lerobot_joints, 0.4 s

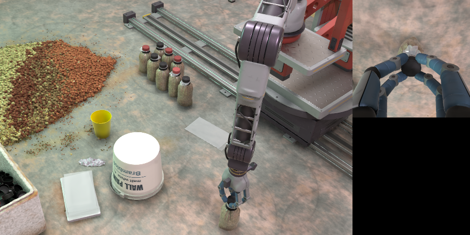R joints -30 85 99 0 -4 -60, 686 221 145, 0 0 -100, 0 100 0, 12, tips 20 -12 145, 18 16 145, -18 13 145, -18 -15 145. Torso joints 99. Base. Camera 1519 858 1413, -49 -57 -66, -77 64 3
{"j1.pos": -30.1, "j2.pos": 85.2, "j3.pos": 98.7, "j4.pos": 0.0, "j5.pos": -3.9, "j6.pos": -59.9, "grip.pos": 9, "thumb_x.pos": 19.8, "thumb_y.pos": -12.2, "thumb_z.pos": 144.8, "index_x.pos": 18.4, "index_y.pos": 15.6, "index_z.pos": 145.4, "middle_x.pos": -18.4, "middle_y.pos": 12.8, "middle_z.pos": 144.9, "ring_x.pos": -18.4, "ring_y.pos": -15.0, "ring_z.pos": 145.4, "t1.pos": 98.9, "forward.pos": 0.0, "left.pos": 0.0, "turn_left.pos": 0.0}

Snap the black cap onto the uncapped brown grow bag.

{"j1.pos": -30.2, "j2.pos": 85.5, "j3.pos": 98.5, "j4.pos": 0.1, "j5.pos": -4.0, "j6.pos": -59.8, "grip.pos": 0, "thumb_x.pos": 18.7, "thumb_y.pos": -1.3, "thumb_z.pos": 139.8, "index_x.pos": 18.4, "index_y.pos": -4.7, "index_z.pos": 136.0, "middle_x.pos": -18.4, "middle_y.pos": -5.2, "middle_z.pos": 136.6, "ring_x.pos": -18.4, "ring_y.pos": 5.2, "ring_z.pos": 136.2, "t1.pos": 98.9, "forward.pos": 0.0, "left.pos": 0.0, "turn_left.pos": 0.0}
